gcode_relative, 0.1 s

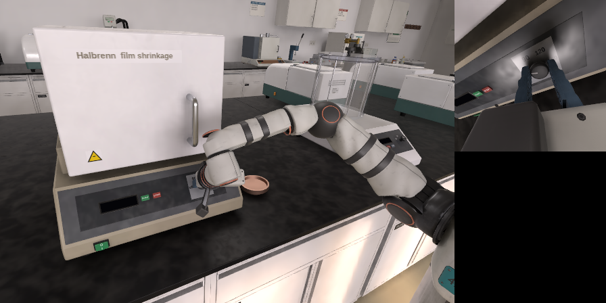R 430 -562 141, 0 -77 -64, -98 12 -15, 31. Camera 673 40 559, -44 -79 -43, -88 47 5

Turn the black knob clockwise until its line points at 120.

G91 G1 X-0.6 Y-0.7 Z0.7 A-0.1 B-2.5 C-2.1 S0.0
